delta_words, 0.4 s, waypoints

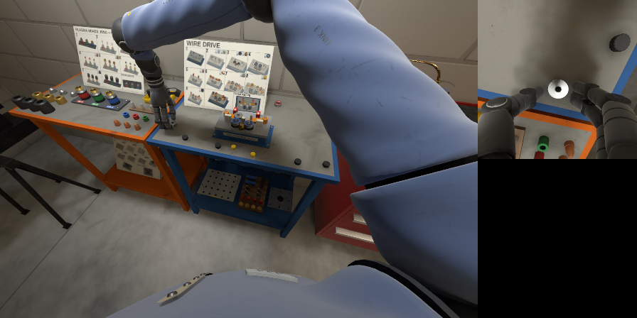R -320 513 648, 0 100 0, -7 0 -100, 49, tips 0 -37 176, 15 35 178, -15 35 178. Base. Camera 535, 0 77 63, 100 0 0

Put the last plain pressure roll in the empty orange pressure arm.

R right 0 close 12t500508500i500494500m500494500 B500500500
